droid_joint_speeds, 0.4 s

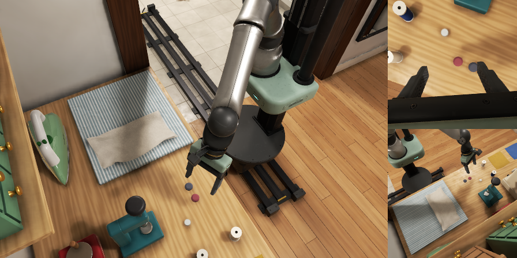R joints -33 35 9 83 -16 42 25, 570 402 123, 34 16 -93, 42 -91 0, 80. Torso joints 402. Camera 753 709 916, -26 -50 -82, -88 48 -1

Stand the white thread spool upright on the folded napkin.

[-0.42, 0.22, -0.08, -0.33, -0.10, 0.16, 0.38, 0.27, 0.000]
